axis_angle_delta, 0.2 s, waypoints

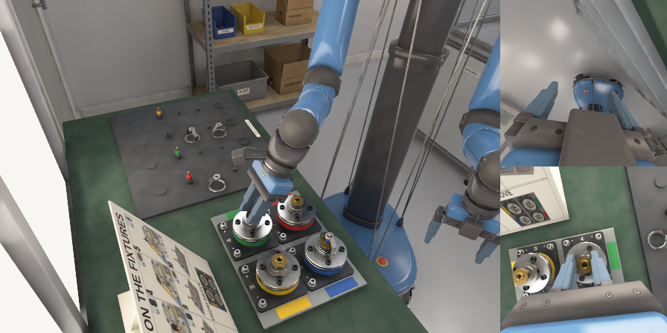R 655 -173 89, 33 -26 -91, -61 -79 0, 29. L 477 240 46, 0 0 -100, 0 -100 0, 94. Base. Camera 1133 81 704, -66 -36 -66, -49 87 2

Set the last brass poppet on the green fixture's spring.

right position: -0.1 0.0 0.0; gripper: 4.1
left position: 0.0 0.0 0.0
